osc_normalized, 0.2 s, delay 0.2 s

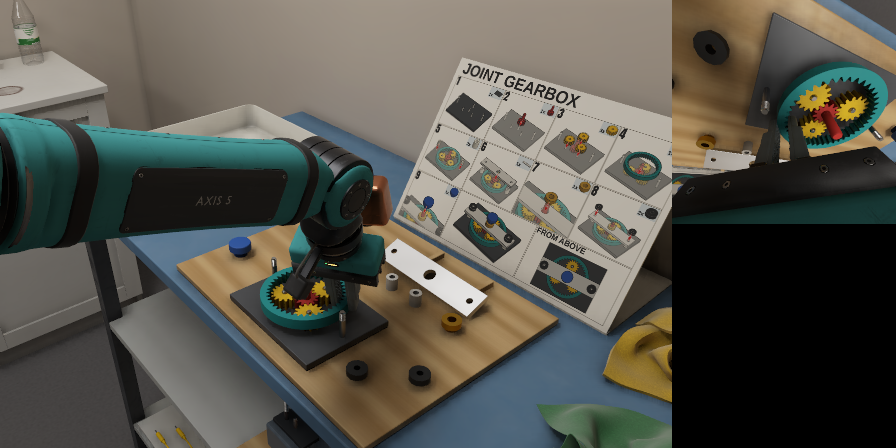R 542 -7 52, 30 9 -95, -31 95 0, 13. Camera -35 -408 591, 70 50 -51, 58 -81 -1

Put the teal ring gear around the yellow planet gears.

[-0.002, -0.004, -0.026, 0.000, 0.000, 0.000, 0.87]
